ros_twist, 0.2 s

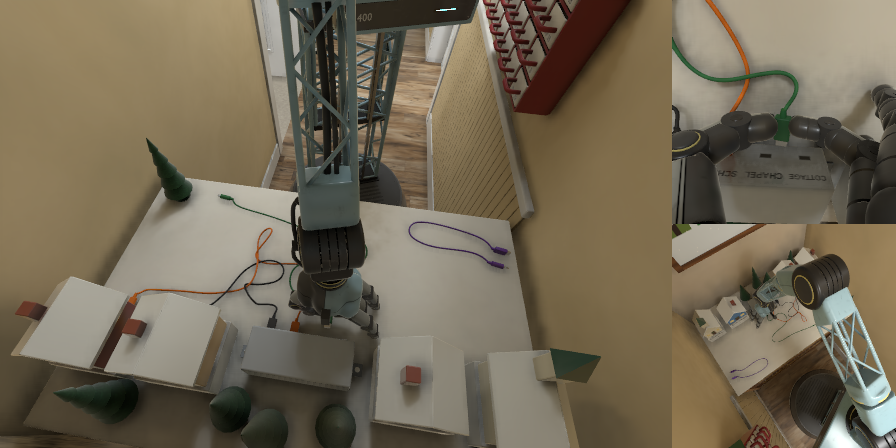R 730 -270 28, 4 -1 -100, 35 94 1, 9, tips 0 -18 158, 30 94 177, 0 15 160, -30 94 176. Base. Camera 923 -321 676, -52 15 -84, 24 97 2

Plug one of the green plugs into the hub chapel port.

twist: {linear: {x: -0.026, y: 0.061, z: -0.043}, angular: {x: 0.25, y: -0.08, z: 0.00}}
gripper: {position: 0.000}
thumb: {thumb_x: 0.000, thumb_y: 0.000, thumb_z: 0.000}
index: {index_x: 0.000, index_y: 0.000, index_z: 0.000}
middle: {middle_x: 0.000, middle_y: 0.000, middle_z: 0.000}
ring: {ring_x: 0.000, ring_y: 0.000, ring_z: 0.000}
cmd_vel: {linear: {x: 0.000, y: 0.000}, angular: {z: 0.00}}
